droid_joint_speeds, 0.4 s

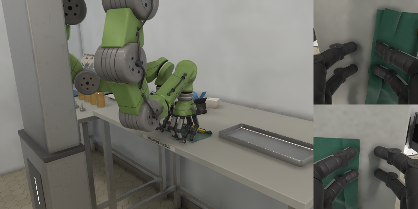R joints -20 -21 33 98 120 149 -40, 360 -93 896, -5 0 -100, -100 0 5, 22, tips 19 -19 147, 18 19 147, -18 20 146, -18 -19 146. L joints -25 -32 63 70 134 131 -22, 373 54 897, -5 0 -100, 100 0 -5, 23, tips 18 19 146, 18 -20 147, -18 -19 146, -18 19 146. Torso joints 804. Base. Camera -350 -847 1321, 59 76 -27, 78 -62 -4

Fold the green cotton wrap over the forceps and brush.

[-0.01, -0.03, 0.00, 0.03, 0.00, 0.00, 0.01, 0.82, -0.003, -0.002, -0.001, 0.000, 0.000, 0.000, 0.000, -0.003, -0.001, 0.000, 0.000, 0.002, -0.01, -0.04, 0.01, 0.03, 0.00, 0.01, 0.01, 0.82, 0.000, 0.000, 0.000, 0.000, 0.000, 0.000, 0.000, 0.000, 0.000, 0.000, 0.000, 0.000, 0.000, 0.000, 0.000, 0.000]
